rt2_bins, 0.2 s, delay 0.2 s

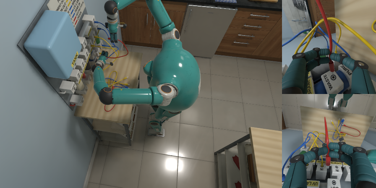R 398 -97 1250, 3 1 -100, -18 98 1, 0, tips 0 -11 131, 12 7 132, -12 6 131. L 504 -120 1047, 7 -88 -46, 16 47 -87, 0, tips 0 11 130, 12 -6 131, -12 -5 131. Base. Camera 94 749 2109, 7 -48 -88, -99 -15 0

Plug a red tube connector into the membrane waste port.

0 128 128 128 128 128 128 255 128 128 128 128 128 128 128 128 128 128 128 127 127 127 127 255 128 128 128 128 128 128 128 128 128 128 128 128
